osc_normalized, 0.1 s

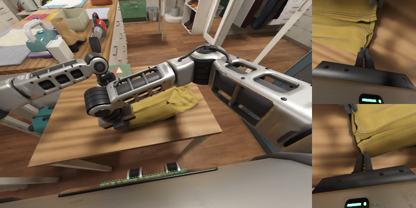R 318 91 854, 18 -7 -98, 21 -97 11, 4. L 432 118 851, -9 -14 -99, -22 97 -11, 4. Base. Head -8 55. Camera 112 -10 1267, 57 -8 -82, -14 -99 0

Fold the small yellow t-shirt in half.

[0.002, 0.001, 0.008, 0.000, 0.000, 0.000, 0.88, -0.003, 0.003, 0.008, 0.000, 0.000, 0.000, 1.00, 0.000, 0.000, 0.000, 0.000, 0.000]
